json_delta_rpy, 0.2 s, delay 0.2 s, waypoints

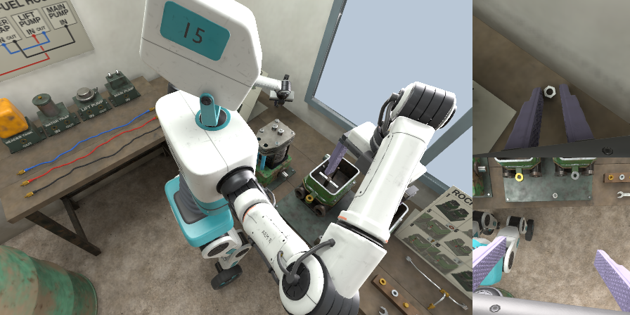R 247 -365 536, 0 0 -100, 0 -100 0, 128. L 664 390 33, 30 41 -86, 81 -58 0, 25. Base. Camera -118 -462 1036, 29 51 -81, 87 -49 1

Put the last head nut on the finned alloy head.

{"right": {"position": {"x": -0.4, "y": -0.2, "z": 0.2}}, "left": {"position": {"x": 3.9, "y": 7.0, "z": -10.0}, "rotation": {"roll": -0.6, "pitch": 0.3, "yaw": -0.1}}, "base": {"forward": -0.2, "left": 0.0, "turn_left": 0.0}}
